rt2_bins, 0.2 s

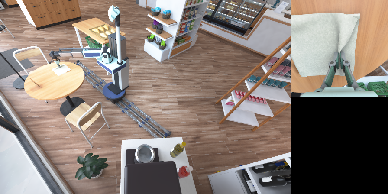R 551 -542 21, 0 -2 -100, 0 -100 2, 3. Base. Camera 1005 1376 1411, -53 -33 -78, -64 76 11

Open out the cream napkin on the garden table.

0 128 136 153 132 128 128 239 128 128 128
